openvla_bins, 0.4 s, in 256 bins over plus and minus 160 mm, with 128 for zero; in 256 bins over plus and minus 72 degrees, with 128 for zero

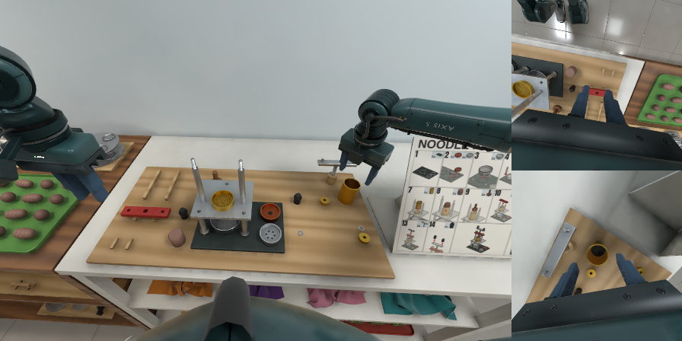R 281 7 594, 12 65 75, 66 50 -55, 68. L -304 42 389, 0 73 68, -99 -7 7, 28. Base. Camera 538, 0 -73 -68

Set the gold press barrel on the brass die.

132 132 136 128 128 127 159 128 128 128 128 128 128 64 128 128 128
